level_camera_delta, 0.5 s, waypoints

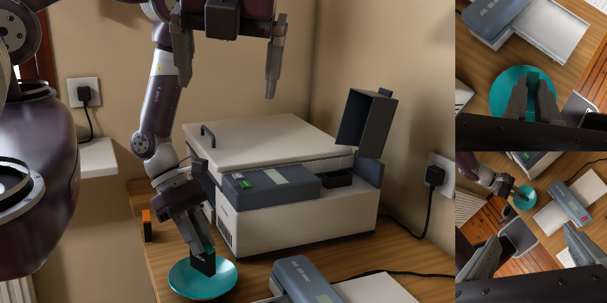R 0 105 510, -2 92 40, 98 10 -17, 94. L -48 462 690, 46 77 -44, -70 1 -72, 17. Camera 567, 0 36 93, 100 0 0

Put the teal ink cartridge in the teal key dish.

R500500500 L499535506500500500483
